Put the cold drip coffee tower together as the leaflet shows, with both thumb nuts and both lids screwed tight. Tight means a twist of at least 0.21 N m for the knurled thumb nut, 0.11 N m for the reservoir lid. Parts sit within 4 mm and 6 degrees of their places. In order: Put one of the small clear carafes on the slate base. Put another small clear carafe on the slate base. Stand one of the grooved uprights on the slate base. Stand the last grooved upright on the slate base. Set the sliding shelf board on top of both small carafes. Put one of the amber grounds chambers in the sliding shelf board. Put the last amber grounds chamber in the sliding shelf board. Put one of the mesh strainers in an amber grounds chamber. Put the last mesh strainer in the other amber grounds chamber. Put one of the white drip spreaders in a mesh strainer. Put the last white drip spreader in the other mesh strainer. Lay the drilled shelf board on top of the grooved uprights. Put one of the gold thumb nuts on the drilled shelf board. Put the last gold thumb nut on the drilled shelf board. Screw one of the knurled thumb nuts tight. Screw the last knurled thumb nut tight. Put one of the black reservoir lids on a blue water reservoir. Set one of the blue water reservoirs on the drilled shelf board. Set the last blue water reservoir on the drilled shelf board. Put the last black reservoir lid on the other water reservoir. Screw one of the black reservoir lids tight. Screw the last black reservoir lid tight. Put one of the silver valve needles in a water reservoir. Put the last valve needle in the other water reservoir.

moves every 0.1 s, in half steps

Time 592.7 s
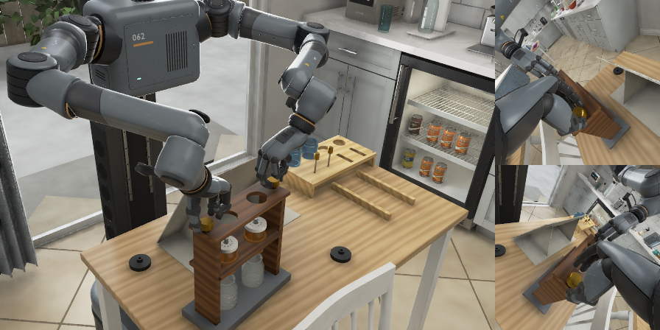C531 R482658460501600501545499589048t517514623i526579625m506579625r487540566e399590478 L520659503500600500582500557021t517473624i525437624m506435624r486457556e549603602

R497502499499436503500e565510505
R500500500499436503500
R500500500499448503500
R498502501499472503500
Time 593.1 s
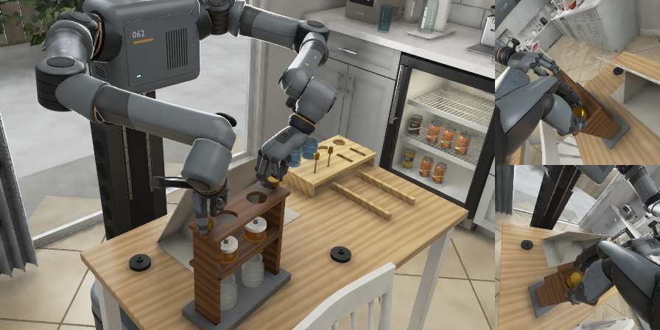C531 R482658460500600501505499600048t517514623i526579625m506579625r487540566e411592479 L520659503500600500582500557021t517473624i525437624m506435624r486457556e548602602

hold
hold
R499500498500500500500
hold
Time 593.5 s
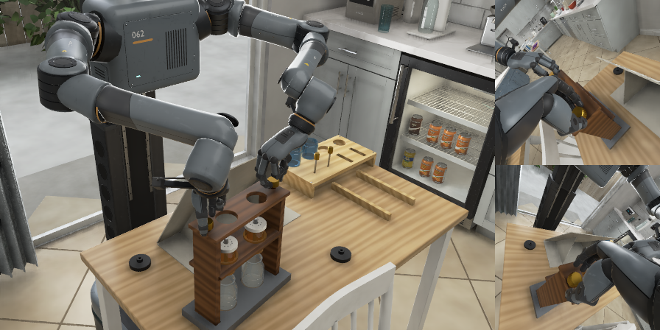C531 R482658460500600501504499600048t517514623i526579625m506579625r487540566e412593479 L520659503500600500582500557021t517473624i525437624m506435624r486457556e548602602

hold
Rt500504500i500496500m500495500
R500500500t500505500i500495500
Rt500505500m500495500
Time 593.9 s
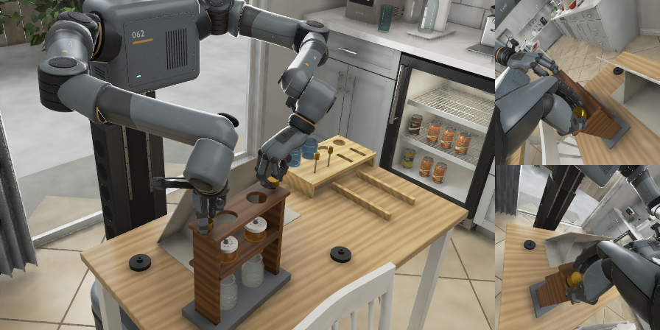C531 R482658460499600501504499600040t517518623i526575625m506574625r487540566e413593479 L520659503500600500582500557021t517473624i525437624m506435624r486457556e548602602

Rt500504500i500495500m500495500
Rt500504500i500495500m500495500
Ri500495500m500495500
Rt500504500i500495500m500495500
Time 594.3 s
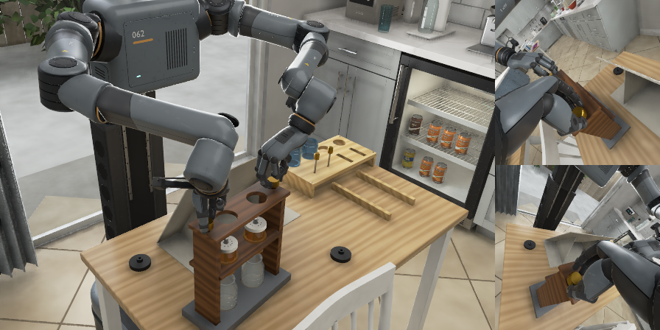C531 R482658460499600501504499600030t517522623i526569625m506568625r487540566e413593479 L520659503500600500582500557021t517473624i525437624m506435624r486457556e548602602

Rt500504500i500495500m500495500
Rt500504500i500495500m500495500
Rt500499500i500495500m500495500
R500500500500504500500i500495500m500500499
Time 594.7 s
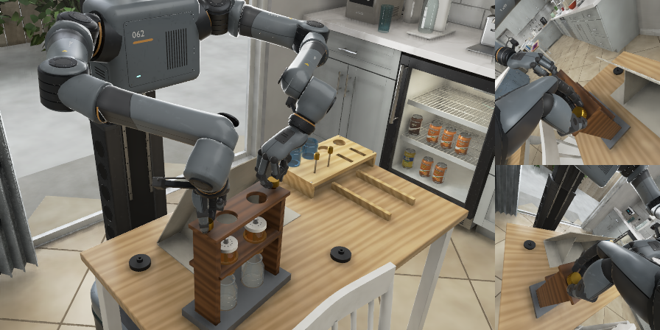C531 R482658460499600501504499600025t517523624i525564625m506564625r487540566e413593479 L520659503500600500582500557021t517473624i525437624m506435624r486457556e548602602

R500500500500512500500t501509498i500497499m500496498
R500502500500520500500t502520495i500494497m500492496r500500497
R500500500500522500500t502525493i499491497m500489496
R500500500500524500500t502518496i499493498m500491497r500500497
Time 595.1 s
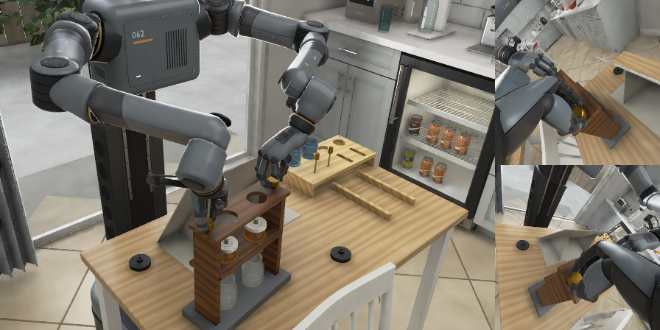C531 R482658460499600500518500598022t516526623i525564624m506565624r487540564e409592479 L520659503500600500582500557021t517473624i525437624m506435624r486457556e548602602

R503500501500524500500t503520494i499491497m500490496r500500497e477488495
R501500502500524500500t504522493i499490496m500488495r500500497
R501500502500522500500t504525492i499489496m500487495r500500497
R502500499500524500500r500500497
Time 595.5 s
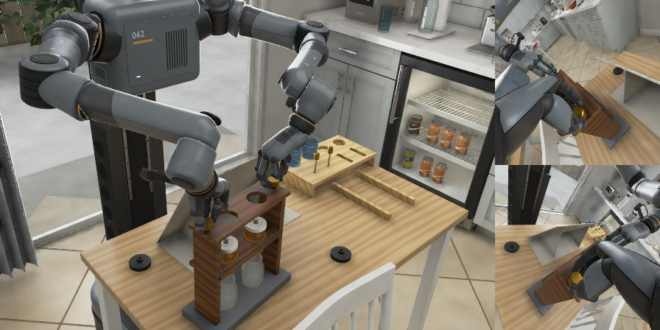C531 R482658460499600500535500594021t515526623i525563624m506564624r487540560e404591478 L520659503500600500582500557021t517473624i525437624m506435624r486457556e548602602

R502500499500524500500t505525492
R503500501500524500500r500501498
R503500501499524498500
R502500499499522498500
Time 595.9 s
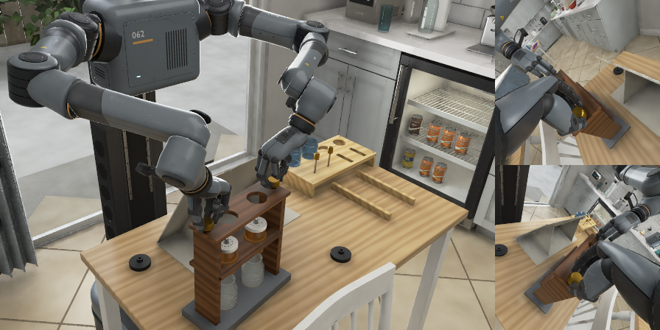C531 R482658460499600500551500586021t515526623i525563624m506564624r487541558e399590478 L520659503500600500582500557021t517473624i525437624m506435624r486457556e548602602

R502500499500522500500r500501499
R503500501500522500500
R501500502500516500500
R500500500500510500500
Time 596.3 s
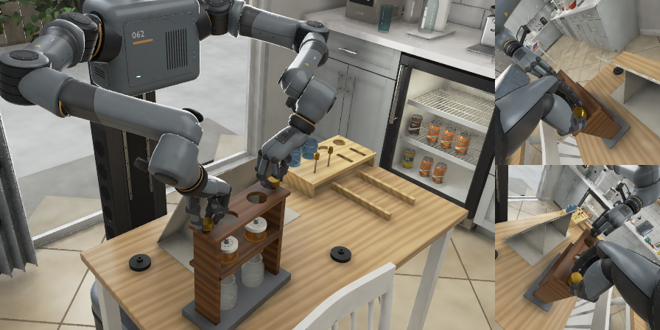C531 R482658460499600500561500579021t514526623i525563624m506564624r487542557e395589478 L520659503500600500582500557021t517473624i525437624m506435624r486457556e548602602

R502500499500510500500t507525492i499490497r500501499
R502500499500510500500
R502500499500508500500
R500500500500508500500
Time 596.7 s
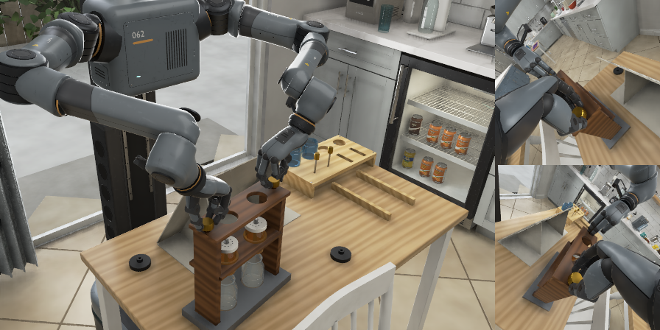C531 R482658460499600500566500575021t515526623i525563624m506564624r486543556e394589478 L520659503500600500582500557021t517473624i525437624m506435624r486457556e548602602

R500500500500508500500
R500500500500508500500e496490499
R502498499500510500500
R502500499500510500500t508525492
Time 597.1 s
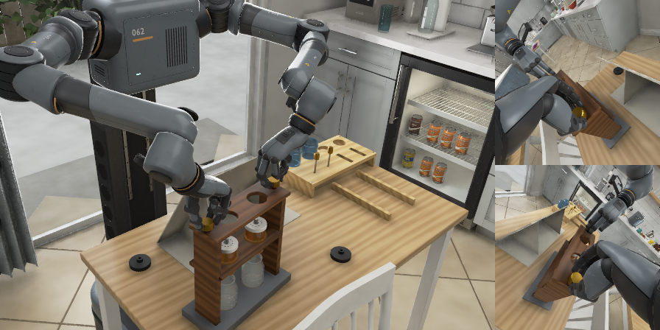C531 R482658460499600501570500571021t515526623i525563624m506564625r486543556e392587478 L520659503500600500582500557021t517473624i525437624m506436624r486457556e548601602

R501500502500510500500
R501498502500508500500
R502498499500508500500
R502500499500510500500
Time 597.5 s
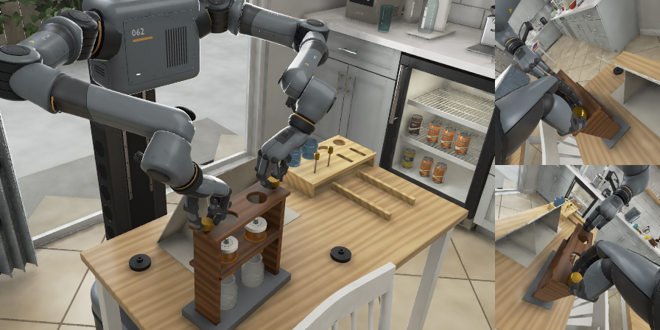C531 R482658460499600501574500567021t515526623i525563624m506564625r486543556e391587478 L520659503500600500582500557021t517473624i525437624m506435624r486457556e548601602

R500500500500510500500
R501500502500510500500
R501500502500508500500
R502500499500508500500
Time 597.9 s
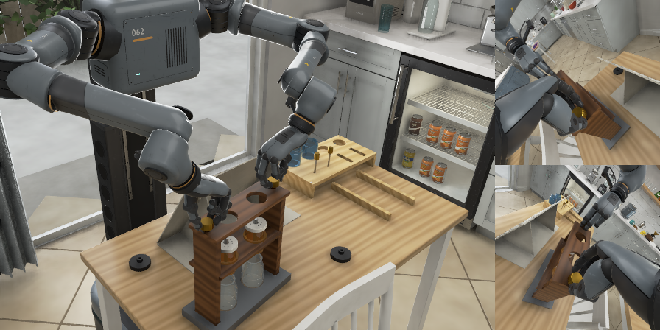C531 R482658460499600501578500563021t515526623i525563624m506564625r486543556e389586478 L520659503500600500582500557021t517473624i525437624m506435624r486457556e548601602

R502500499500510500500t509526492
R502500499500510500500
R500500500500510500500
R500500500500510500500
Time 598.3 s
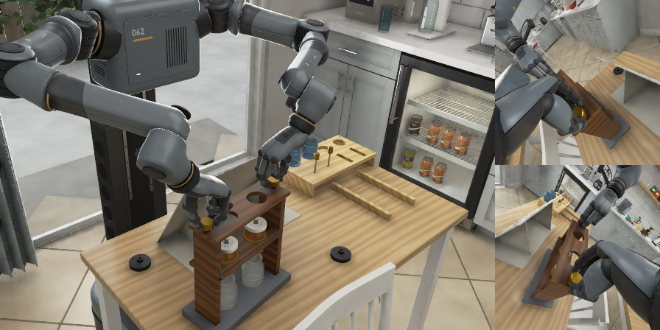C531 R482658460499600501581500558021t515526623i525563624m506564625r486543556e388586478 L520659503500600500582500557021t517473624i525437624m506435624r486457556e548601602

R502500499500510500500
R502500499500510500500
R500500500500496500500
R500500500500494500500
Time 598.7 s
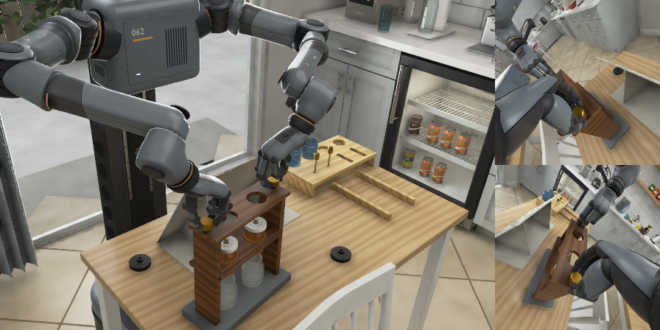C531 R482658460499600501581500558021t516526623i525563624m506564624r486543556e388586478 L520659503500600500582500557021t517473624i525437624m506435624r486457556e548601602

hold
hold
hold
L500500500500506500500
L500500500500512500500
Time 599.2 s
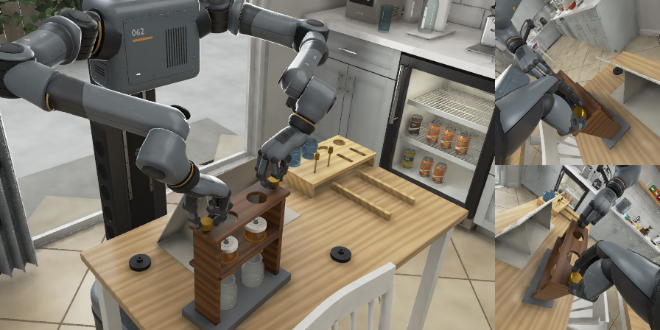C531 R482658460499600501582500558021t516526623i525563624m506564624r486543556e388586478 L520659503500600500583500556021t517473624i525437624m506435624r486457556e548601602

R500500500t509526492 L500500500500514500500
L500500500500514500500
L500500500500514500500
L501500502500514500500
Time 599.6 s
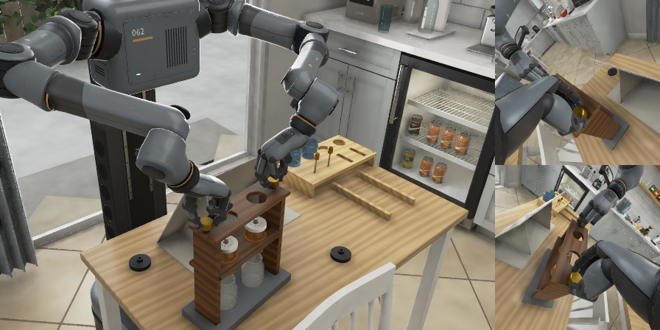C531 R482658460499600501582500558021t516526623i525563624m506564624r486543556e388586478 L520659503500600500588500547020t519473624i525437625m506436624r486457556e547602600

L501500502500514500500t499474491i500512496
L501502502500516500500
L501502502500512500500t497475492i500512496
L501500502500508500500
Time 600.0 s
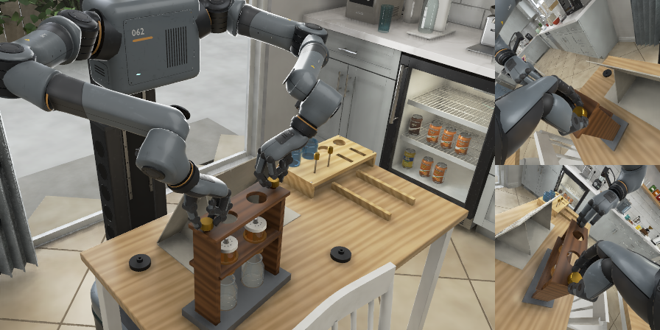C531 R482658460499600501581500558021t517526623i525563624m506564624r486543556e388586478 L520659503500600500592500539020t520473624i525436625m506436624r486457556e546603597

L501500502500506500500
L500500500500506500500
R500500500500500500500 L500500500500500500500
Lt495475491i500512496
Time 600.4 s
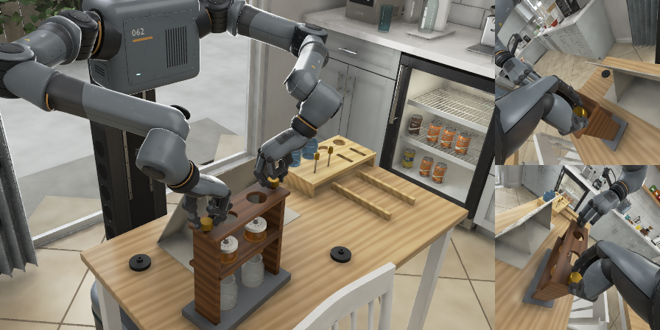C531 R482658460499600501581500558021t517526623i525564624m506564624r486543556e388586478 L520659503500600500593500537020t520473624i525436625m506436624r486457556e546603597

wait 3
Rt508523493i499490497m500489496 Lt497478493i500511497m500512495
Rt504511498i500495499m500495498 Lt497490498i500505499m500506498
Rt500499500i500501500m500501500 Lt500501500i500499500m500499500
hold
Rt500499500i500502500m500502500 Lt500501500i500498500m500499500
Rt500499500i500502500m500502500 Lt499502500i500498500m500498500
Rt500497500i500504500m500504500 Lt499504500i500496500m500497500
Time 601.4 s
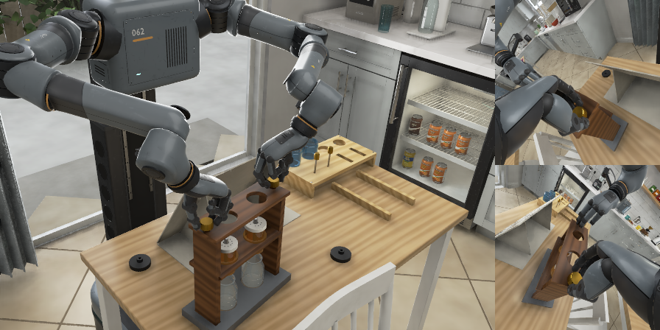C531 R482658460499600501581500558027t516523624i525566624m506567625r486543556e388586478 L520659503500600500593500537026t520476624i525434625m506433625r486457556e546603597

Rt501491500i501510500m500510500r500498504 Lt498509500i501491500m500490500r500502504
Rt501489500i501513500m500513500r500497506 Lt498512500i501487500m500486500r500503506
Rt500492500i501511500r500498507 Lt498509500m500489500r500502508
Rr500499506
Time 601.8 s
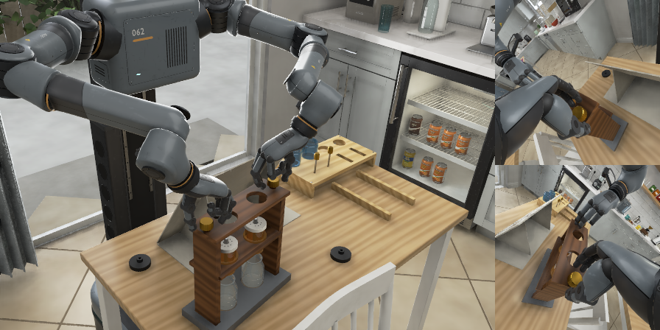C531 R482658460499600501581500558049t517514624i526579625m506579625r487540562e388586478 L520659503500600500593500537049t518487624i526421625m506420625r487460562e546603597

Rr500500504 Li500498500r500500504
Rr500500503
Lr500500502
hold
R501494502 L501494502
